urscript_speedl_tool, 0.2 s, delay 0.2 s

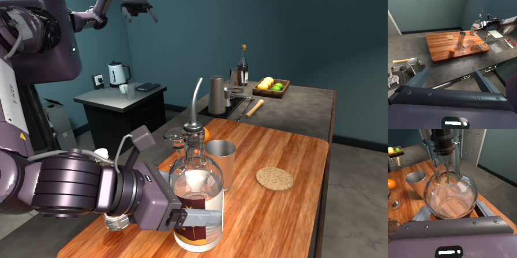R -7 301 310, 76 52 40, 48 -2 -88, 92. L -219 48 1111, 43 58 -69, -82 -7 -57, 110. Camera 495, -2 47 88, 100 4 0

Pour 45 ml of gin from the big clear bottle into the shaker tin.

speedl(in_tool([-0.009, 0.006, 0.000, -0.31, -0.56, -0.53]), a=5) # right
rq_move(68) # right
speedl(in_tool([-0.001, -0.001, -0.001, 0.00, 0.00, 0.00]), a=5) # left
rq_move(0) # left
